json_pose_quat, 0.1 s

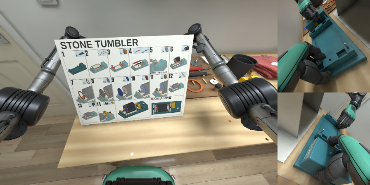R 648 -124 47, -2 17 -98, -11 98 17, 66, tips 15 6 125, 24 87 125, 6 87 125, -10 40 64, -22 39 58. L 660 168 39, 2 -15 -99, -11 98 -15, 22, tips 15 -28 124, 21 -65 125, 4 -65 125, -12 -65 122, -28 -65 110. Base. Head 0 34. Camera 202 0 370, 65 0 -76, 0 -100 0
{"right": {"position": [0.648, -0.124, 0.047], "rotation": [0.006, 0.055, -0.995, -0.087], "gripper": 0.066, "thumb": [0.015, 0.006, 0.125], "index": [0.024, 0.087, 0.125], "middle": [0.006, 0.087, 0.125], "ring": [-0.010, 0.040, 0.064], "little": [-0.022, 0.039, 0.058]}, "left": {"position": [0.660, 0.168, 0.039], "rotation": [0.007, -0.055, 0.996, -0.076], "gripper": 0.022, "thumb": [0.015, -0.028, 0.124], "index": [0.021, -0.065, 0.125], "middle": [0.004, -0.065, 0.125], "ring": [-0.012, -0.065, 0.122], "little": [-0.028, -0.065, 0.110]}, "base": [0.000, 0.000, 0.000], "head": [0.001, 0.600]}

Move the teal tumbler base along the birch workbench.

{"right": {"gripper": 0.050, "thumb": [0.019, 0.055, 0.113], "index": [0.022, 0.063, 0.123], "middle": [0.005, 0.061, 0.119], "ring": [-0.010, 0.040, 0.062], "little": [-0.020, 0.040, 0.056]}, "left": {"position": [0.660, 0.169, 0.038], "rotation": [0.006, -0.056, 0.996, -0.075], "gripper": 0.003, "thumb": [0.020, -0.066, 0.106], "index": [0.020, -0.040, 0.116], "middle": [0.005, -0.052, 0.120], "ring": [-0.012, -0.057, 0.120], "little": [-0.028, -0.059, 0.110]}}
